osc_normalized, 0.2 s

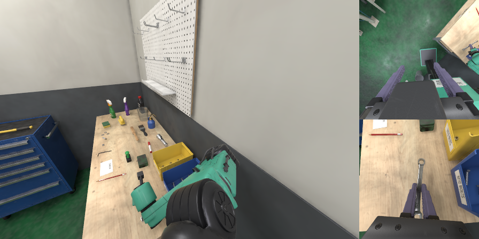R 336 -356 88, 35 -33 -88, -82 -56 -12, 13. L 387 197 608, 0 0 -100, 0 -100 0, 80. Camera 78 -89 701, 24 -85 -47, -96 -27 0

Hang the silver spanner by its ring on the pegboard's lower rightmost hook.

[0.151, -0.023, 0.168, 0.086, -0.345, -0.116, 1.00, 0.000, 0.000, 0.000, 0.000, 0.000, 0.000, -1.00]
